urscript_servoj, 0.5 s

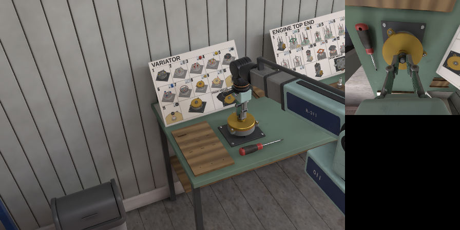R joints 84 80 77 77 0 -79 92, 117 -601 91, 0 0 -100, 8 -100 0, 18. Torso joints 673. Base. Camera 714 546 1120, -20 -76 -62, -94 33 -11
servoj([1.4588, 1.3876, 0.077, 0.077, -0.0003, -1.3874, 1.5983])
rq_move(207)
set_torso([0.673])
set_base([0.000, 0.000, 0.0000])

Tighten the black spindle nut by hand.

servoj([1.4577, 1.3875, 0.078, 0.078, -0.0004, -1.3885, 2.8730])
rq_move(230)
set_base([0.000, 0.000, 0.0001])
